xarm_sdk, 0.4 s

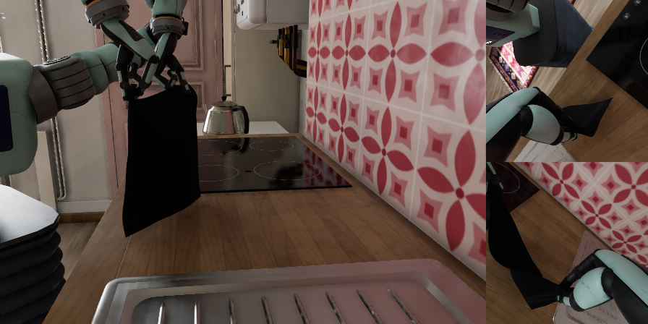R 399 171 253, -21 -13 -97, 82 51 -25, 0, tips 8 34 103, 14 41 104, 5 38 52. L 338 343 241, 60 25 -76, 44 69 57, 0, tips 8 -35 104, 15 -40 105, 5 -38 53. Camera 955 -233 323, -60 75 -27, 78 62 0
right.set_servo_cartesian([399.4, 171.5, 253.0, -165.8, -0.1, 122.0])
right.set_gripper_position(0)
right.move_thumb(8.2, 33.7, 103.5)
right.move_index(14.4, 41.5, 103.9)
right.move_middle(5.2, 38.3, 52.3)
left.set_servo_cartesian([337.8, 343.3, 240.9, 142.9, 17.8, 134.8])
left.set_gripper_position(0)
left.move_thumb(8.0, -34.9, 104.4)
left.move_index(14.9, -39.9, 104.6)
left.move_middle(5.3, -37.7, 52.8)

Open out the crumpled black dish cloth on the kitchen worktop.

right.set_servo_cartesian([401.3, 171.9, 252.5, -165.8, -0.1, 122.0])
right.move_thumb(15.5, 56.0, 93.1)
right.move_index(17.9, 23.2, 93.7)
left.set_servo_cartesian([337.9, 343.3, 240.8, 143.0, 17.8, 134.8])
left.move_thumb(14.1, -50.1, 98.4)
left.move_index(16.6, -26.3, 98.2)
left.move_middle(5.3, -37.7, 52.7)
